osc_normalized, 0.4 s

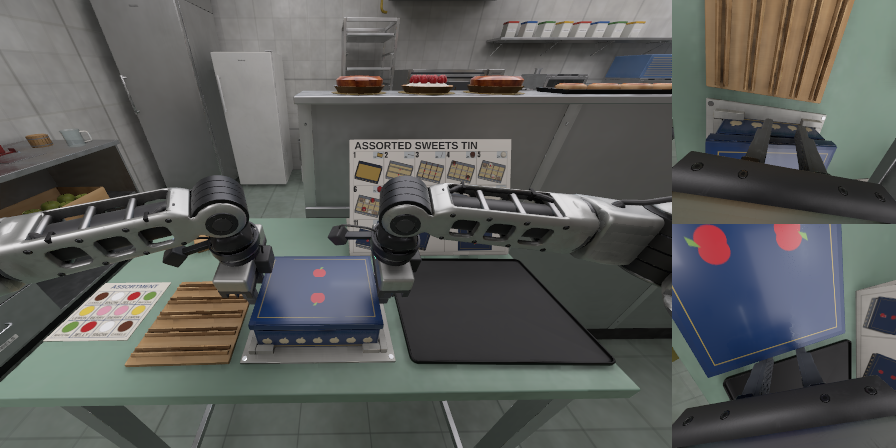R 434 -126 926, 24 -2 -97, 97 -9 24, 32. L 454 109 928, 25 0 -97, 97 -9 24, 32. Base. Camera 129 -9 1270, 84 -9 -54, -10 -99 0

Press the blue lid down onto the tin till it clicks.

[-0.001, 0.004, -0.063, 0.000, 0.000, 0.000, 0.43, -0.004, -0.002, -0.066, 0.000, 0.000, 0.000, 0.42, 0.000, 0.000, 0.000]
